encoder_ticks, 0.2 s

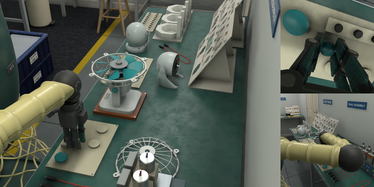R joints 100 61 74 137 88 82 -97, 503 -208 36, 0 0 -100, 12 99 0, 24. Torso joints 535. Base. Camera 858 -1042 844, -13 81 -57, 99 15 -1
3189,2739,2893,3610,3052,2980,940,24,535,0,0,2048

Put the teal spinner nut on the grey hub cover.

3195,2740,2895,3612,3060,2984,940,15,535,0,0,2048
